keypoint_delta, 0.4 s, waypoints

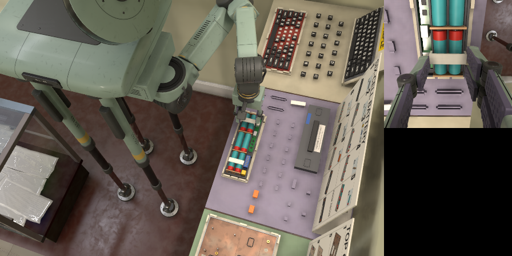R 41 1113 634, 0 100 0, -94 0 33, 46. Camera 1991, -11 87 47, 99 12 0

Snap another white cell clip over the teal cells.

R500506500493500503507500497
